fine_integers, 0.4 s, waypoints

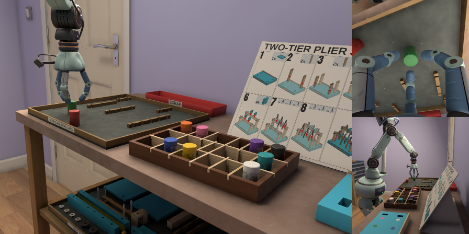R 281 319 64, 0 0 -100, 50 87 0, 46, tips 0 -31 146, 27 16 146, -27 16 147. Base. Camera 84 -712 280, 48 84 -26, 87 -49 4
28085,31950,6373,-8130,-30337,60,4619,0,-3071,14638,2701,1599,14635,-2697,1564,14659,0,0,0

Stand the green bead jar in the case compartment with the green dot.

28164,31978,5313,-8098,-30332,-58,4610,0,-3080,14636,2714,1596,14630,-2712,1562,14653,4,-34,1
